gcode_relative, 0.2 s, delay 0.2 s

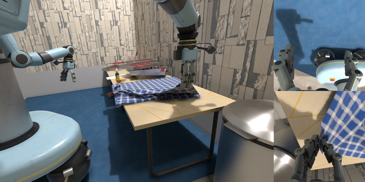R 401 -609 412, -1 0 -100, 83 56 -1, 3. L 465 241 353, -24 0 -97, 0 -100 0, 104. Camera -158 -704 582, 82 47 -32, 48 -88 -7

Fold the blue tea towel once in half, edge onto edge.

T1 G91 G1 X19.0 Y1.5 Z28.5 A-0.9 B0.6 C-2.4 S0.9
